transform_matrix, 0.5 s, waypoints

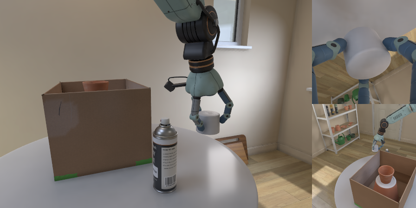R 630 -178 184, 30 -9 -95, 90 -30 31, 58, tips 0 -36 146, 33 19 146, -32 18 146. Camera 106 -259 337, 89 41 -21, 42 -91 0
matrix: 0.315 0.900 0.301 0.630 0.949 -0.302 -0.093 -0.178 0.007 0.315 -0.949 0.184; gripper: 0.058; thumb: 0.000 -0.036 0.146; index: 0.033 0.019 0.146; middle: -0.032 0.018 0.146

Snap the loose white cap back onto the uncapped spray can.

matrix: 0.314 0.902 0.296 0.579 0.949 -0.297 -0.103 -0.113 -0.005 0.313 -0.950 0.264; gripper: 0.044; thumb: 0.000 -0.020 0.141; index: 0.013 0.007 0.139; middle: -0.012 0.007 0.139
